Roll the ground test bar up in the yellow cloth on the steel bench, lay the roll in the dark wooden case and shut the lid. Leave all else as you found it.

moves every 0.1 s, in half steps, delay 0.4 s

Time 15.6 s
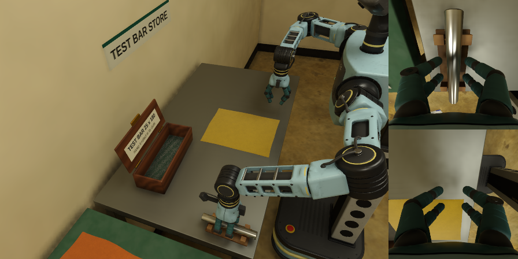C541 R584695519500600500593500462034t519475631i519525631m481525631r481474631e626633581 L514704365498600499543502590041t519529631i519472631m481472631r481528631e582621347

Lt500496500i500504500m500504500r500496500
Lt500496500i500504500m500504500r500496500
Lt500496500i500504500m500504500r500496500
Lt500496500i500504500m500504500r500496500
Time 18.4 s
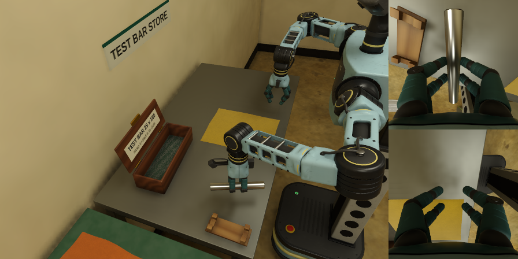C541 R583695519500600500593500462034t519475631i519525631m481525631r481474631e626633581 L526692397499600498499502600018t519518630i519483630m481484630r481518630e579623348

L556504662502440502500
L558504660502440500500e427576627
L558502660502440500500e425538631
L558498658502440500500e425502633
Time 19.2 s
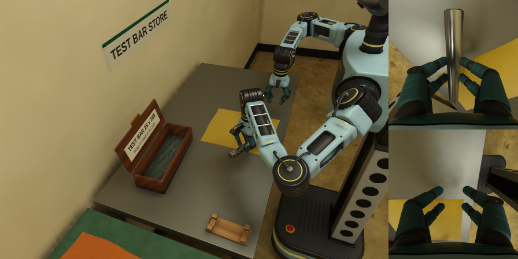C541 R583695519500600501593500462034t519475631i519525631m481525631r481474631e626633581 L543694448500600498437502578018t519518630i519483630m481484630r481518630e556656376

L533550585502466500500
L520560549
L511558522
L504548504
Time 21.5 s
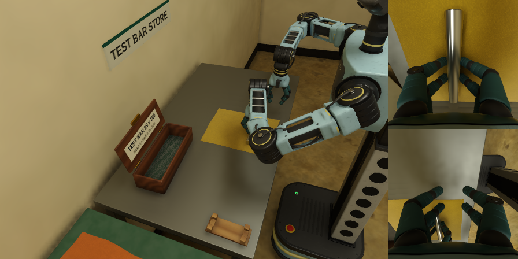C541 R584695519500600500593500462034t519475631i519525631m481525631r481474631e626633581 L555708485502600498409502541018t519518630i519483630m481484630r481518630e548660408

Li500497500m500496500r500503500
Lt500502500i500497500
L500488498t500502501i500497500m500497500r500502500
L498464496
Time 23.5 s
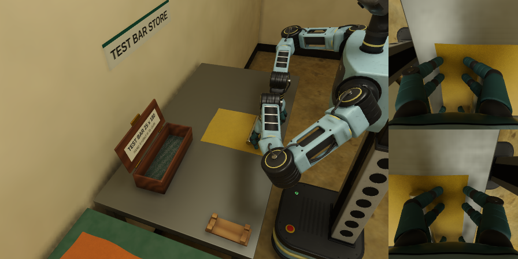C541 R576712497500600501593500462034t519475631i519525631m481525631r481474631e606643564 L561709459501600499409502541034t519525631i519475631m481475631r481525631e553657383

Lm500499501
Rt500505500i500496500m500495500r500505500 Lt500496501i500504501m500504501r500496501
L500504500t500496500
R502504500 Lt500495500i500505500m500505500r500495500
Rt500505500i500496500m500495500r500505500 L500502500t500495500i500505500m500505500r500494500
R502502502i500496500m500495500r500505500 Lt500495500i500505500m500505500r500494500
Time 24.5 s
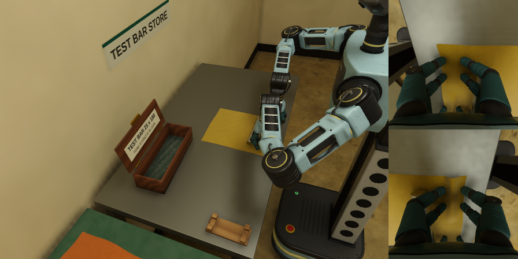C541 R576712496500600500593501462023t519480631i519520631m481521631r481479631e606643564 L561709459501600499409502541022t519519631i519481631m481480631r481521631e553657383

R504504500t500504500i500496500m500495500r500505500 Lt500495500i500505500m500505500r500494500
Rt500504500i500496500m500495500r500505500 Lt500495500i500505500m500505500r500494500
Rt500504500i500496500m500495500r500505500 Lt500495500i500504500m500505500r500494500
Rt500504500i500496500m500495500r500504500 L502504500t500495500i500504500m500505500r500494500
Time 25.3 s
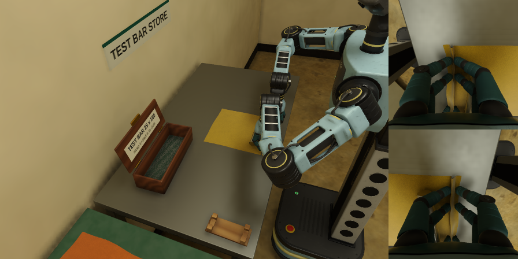C541 R576712497499600500593501462005t519490631i519511631m481510631r481489631e606643565 L561709459501600499409501541000t519508631i519491631m481492631r481510631e553657383

Rt500506500i500495500r500501500 Lt500492497i500509496m500509496r500489496
Rt500501499i500494499m500498499r500501499 Lt500488495i500517493m500515492r500481492
Rt500505498i500494498m500492497r500507498 Lt500484492i500522489m500521488r500476488
R502506502t500510495i500486493m500485493r500516493
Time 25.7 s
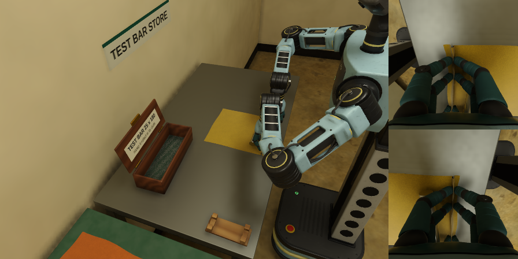C541 R576711496500600500593500462000t519493632i519509631m481507632r481491632e606643564 L561709459501600499409501541000t519508632i519491632m481493632r481510632e553657383

Rt500515493i500480490m500479489r500522490 Lm500521488
Rt500517492i500478488m500476487r500524488 L502504500
R502504502
hold
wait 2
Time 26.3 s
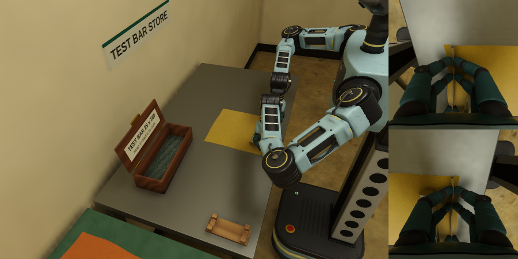C541 R576711496500600500593500462000t519493632i519508632m481506632r481490632e606643564 L561709459501600499409501541000t519507632i519491632m481494632r481509632e553657383

R502488502 L502488500
R500474502 L500474502
R488460506 L492458506498500500500
R474454511 L480452511
R455460518 L461458518
R441470526 L443468524
R429482531 L431480529
R427490533500502500500 L427490531
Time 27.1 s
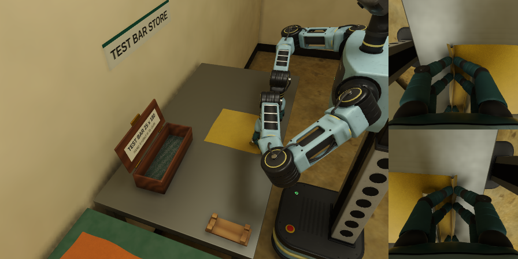C541 R576709497500600500593500462000t519493632i519508632m481506633r481490632e606641565 L561706460501600499409502541000t519507632i519491632m481494632r481509632e552656383

R431500531 L433500527
R437506526 L443510524
R449516522 L453516520
R461522518 L461522516
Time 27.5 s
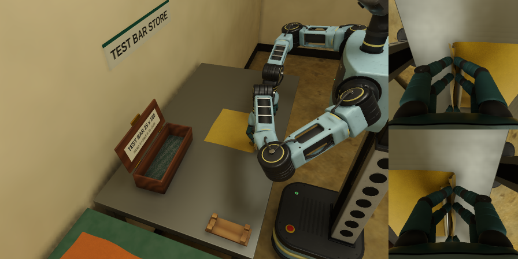C541 R567703500500600500593500462000t519493632i519508632m481506633r481490632e605638565 L553700463501600498409502541000t519507632i519491632m481494632r481509632e550654387

R469528515 L470526511
R476528513 L478526509
R484520509 L486520507
hold
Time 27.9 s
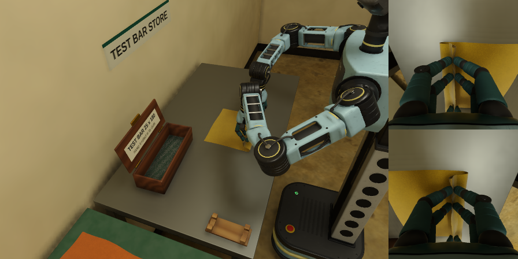C541 R557704505501600500592499461000t519493632i519508632m481506633r481490632e604638563 L543701467502600498409503541000t519507632i519491632m481494632r481509632e548654392

R498504502
hold
hold
hold
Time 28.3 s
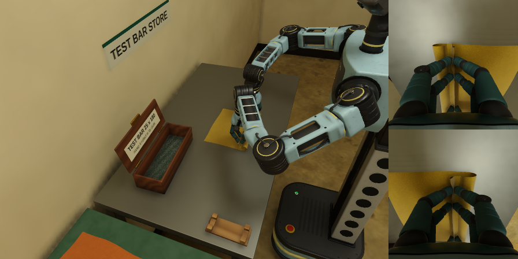C541 R552708507501600500592499461000t519493632i519508632m481506633r481490632e603640562 L539705469502600498409502541000t519507632i519491632m481494632r481509632e548655394

hold
hold
hold
hold
hold
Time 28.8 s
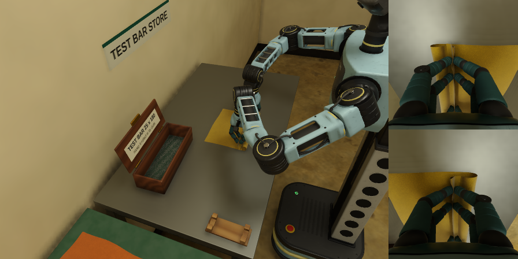C541 R551709507500600500592500461000t519493632i519508632m481506633r481490632e603640562 L538706469501600498409502541000t519507632i519491632m481494632r481509632e548655394

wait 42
R492498504t500515493i500479489m500478488r500522489 L492498504t500486493i500521489m500519489r500478489
R482494509t500507496i500489494m500489493r500513493 L482494507t500494496i500512494m500510494r500488493
R474482513t500496498i500502498m500503497r500500497 L476482511t500505499i500499498m500496498r500501498
R474466513502498500500t500490499i500508499m500511499r500493499 L472468513t500510499i500492499m500490499r500508499
R478452505508492504500t500489500i500510500m500511500r500491500 L472446503t500510500i500490500m500489500r500509500
R484444495518484507500t500493500i500508500m500509500 L472426489i500492501
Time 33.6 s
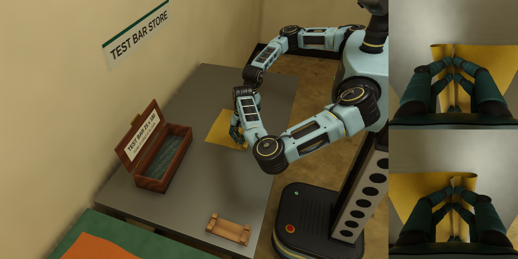C541 R551709508500600500592500461000t519493632i519508632m481506633r481490632e603640561 L538706469501600498409502541000t519507632i519491632m481493632r481509632e548655394

R491446482537466515500t500498500i500503500m500504500r500497500 L472418457t500502500i500497500m500497500r500503500
R497452472553450522500m500501500 L471418427m500499500
R501462466567438527500 L472440397
R505470464573434531500 L471464377
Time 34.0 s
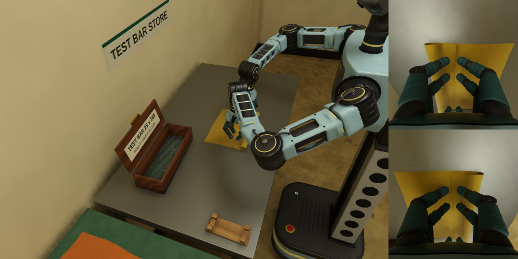C541 R547704509500600502593501463016t519483631i519515631m481515631r481484631e601638560 L533700471501600498409502541016t519516631i519484631m481485631r481516631e547653396

R506478460577432533500 L471482369
R506484458577430533500 L473490373
R508492456577430533500 L478492393
R508502456577430531500 L483494419
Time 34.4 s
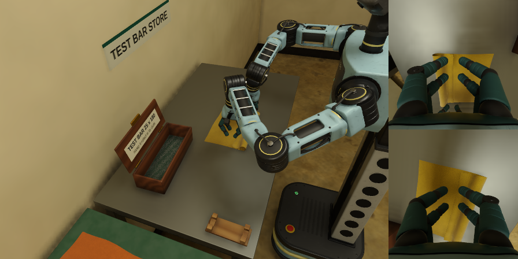C541 R545696506485595528598518491018t519483631i519517631m481517631r481483631e596631554 L528689460501600498409501541018t519517631i519483631m481483631r481517631e547648389

R510510458577430531500 L490496450
R510516458577430531500 L495498476
R508520460575430531500
R506524462571432529500e494522410
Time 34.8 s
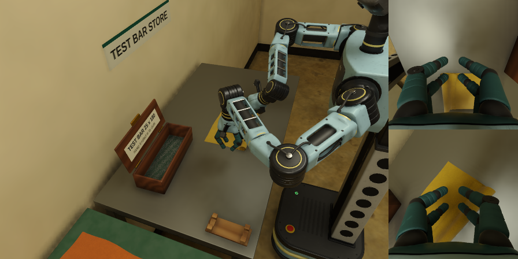C541 R544692500454572552588528538018t519483631i519517631m481517631r481483631e590625540 L524687441501600499409501541018t519517631i519483631m481483631r481517631e553643373

R507530470561442526500e497540436
R507536478547456520500e501556464 Le498504504
R507542486529472513500e502560490
R504540494e502556506
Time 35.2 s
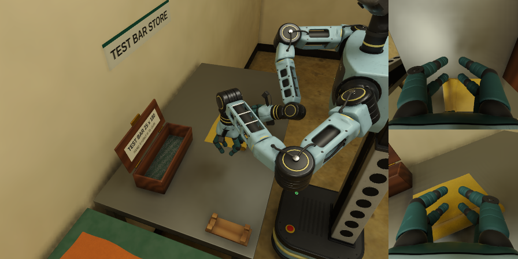C541 R544694493424538553561516577018t519483631i519517631m481517631r481483631e587623523 L522687436501600498409502541018t519517631i519483631m481483631r481517631e556642369

R504530498e502542508 Le498496502
Re502524508
hold
hold
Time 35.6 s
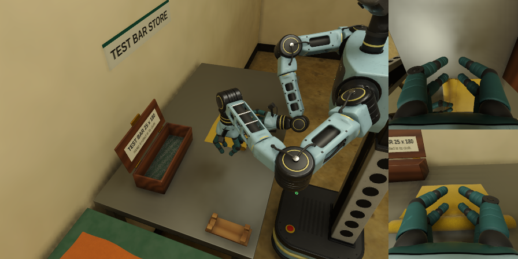C541 R544698489410518540540499591018t519483631i519517631m481517631r481483631e586631515 L522687436501600498409502541018t519517631i519483631m481483631r481517631e556642369

hold
hold
Rm500499500
hold
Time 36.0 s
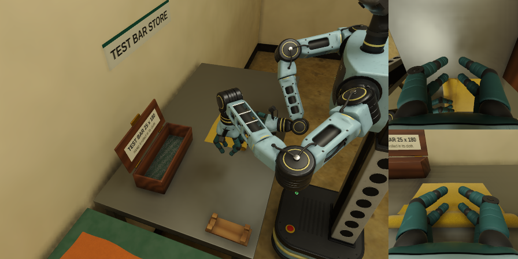C541 R544700488409517539539498592018t519483631i519517631m481517631r481483631e587635516 L523687436501600498409502541018t519517631i519483631m481483631r481517631e556641369

L500498504
hold
hold
hold
Rr500500501
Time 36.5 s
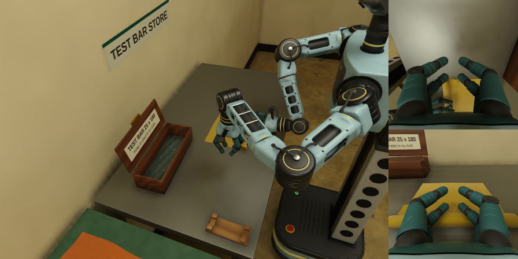C541 R544700488409517539539498592018t519483631i519517631m481517631r481483631e587635517 L522687436501600498409502541018t519517631i519483631m481483631r481517631e556641369

hold
hold
hold
hold
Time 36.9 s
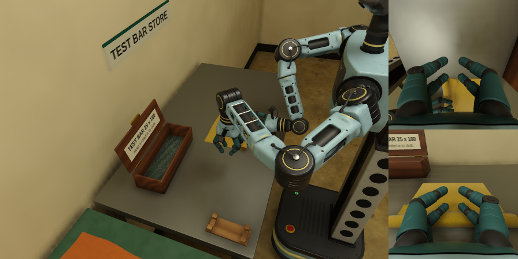C541 R544700488409517539539498592018t519483631i519517631m481517631r481483631e587635517 L522687436501600498409502541018t519517631i519483631m481483631r481517631e555641369

Rm500498499
Rr500500499
hold
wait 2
Rm500499500
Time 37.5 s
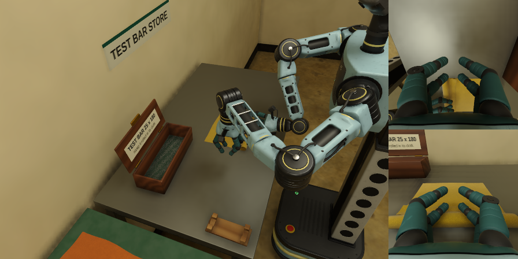C541 R544700488409517539539498592018t519483631i519517631m481518631r481483632e587635517 L522687436501600498409502541018t519517631i519483631m481483631r481517631e555641369

hold
hold
hold
hold
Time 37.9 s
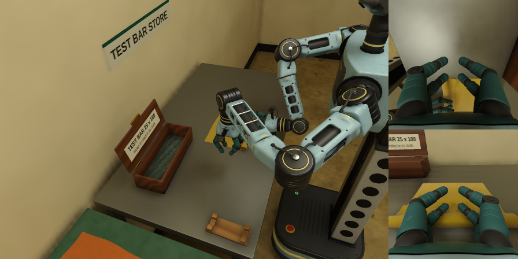C541 R544700488409517539539498592018t519483631i519517631m481517631r481483631e587635517 L522687436501600498409502541018t519517631i519483631m481483631r481517631e555641369

hold
hold
Rr500499500
Rm500499501r500499501
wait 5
Rm500499499r500501500
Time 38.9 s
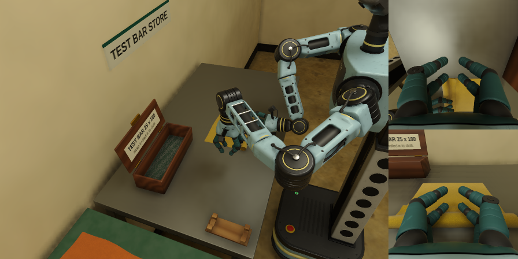C541 R544700488409517539539498592018t519483631i519517631m481517632r481483631e587635517 L522687436501600498409502541018t519517631i519483631m481483631r481517631e555641369

hold
hold
hold
hold
hold
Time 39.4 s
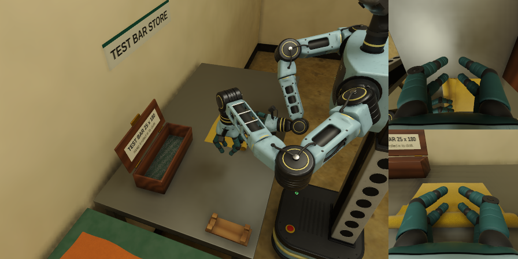C541 R544700488409517539539498592018t519483631i519517631m481517632r481483631e587635517 L522687436501600498409502541018t519517631i519483631m481483631r481517631e555641369

hold
hold
hold
Rr500500499
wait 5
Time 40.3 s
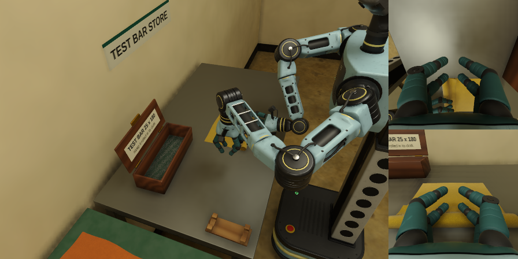C541 R544700488409517539539498592018t519483631i519517631m481517631r481483631e587635517 L522687436501600498409502541018t519517631i519483631m481483631r481517631e555641369

hold
hold
Rr500500501
hold
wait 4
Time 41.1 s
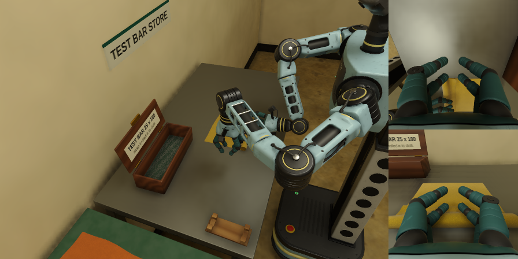C541 R544700488409517539539498592018t519483631i519517631m481517631r481483631e587635517 L522687436501600498409502541018t519517631i519483631m481483631r481517631e555641369

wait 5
R490508506t500488500i500512500m500513499r500486499
R474508513t500476500i500524500m500528499r500471498
R449512526t500472500i500529500m500540497r500459497
R425514537m500540496r500460495
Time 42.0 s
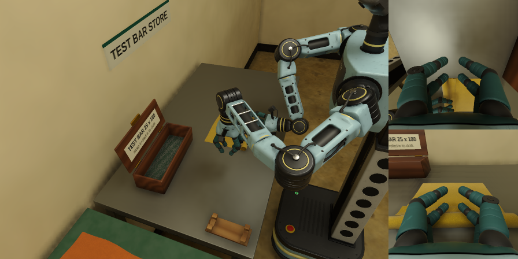C541 R544700488409517539539498592018t519483631i519517631m481517631r481483631e587635517 L522687436501600498409502541018t519517631i519483631m481483631r481517631e555641369

R406514546m500532494r500469494e501506534
R394514552m500522495r500480495e501514538
R386512555m500512497r500490497e503514536
R382512557m500503500r500499500
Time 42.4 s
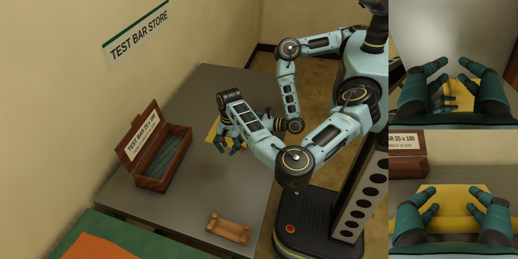C541 R539701490409517539539498592066t519458631i519540631m481541631r481457631e587635518 L522687436501600498409502541018t519517631i519483631m481483631r481517631e555641369

R380514557m500496502r500505503
R386512553m500491503r500509504
R400508546m500489504r500511504
R414506541m500487503r500513503
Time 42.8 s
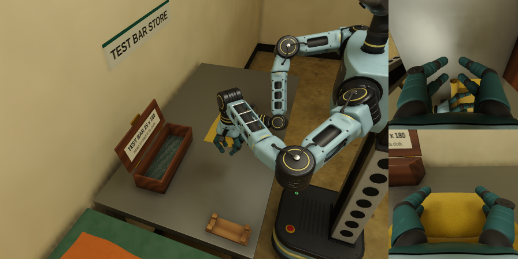C541 R522702497410519539539499592079t519452631i519548631m481567626r481433625e587635523 L522687436501600498409502541018t519517631i519483631m481483631r481517631e555642369

R435500533m500489502r500511502
R459488522
R496472504m500496501r500504501
R532458489
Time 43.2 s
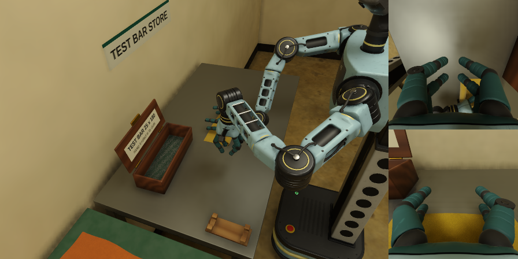C541 R505703505410520539539498592079t519452631i519548631m481558629r481442629e587637525 L522687436501600498409502541018t519517631i519483631m481483631r481517631e555641369

R573460469e494456502
R602470456m500499500
R612486452
R604500456
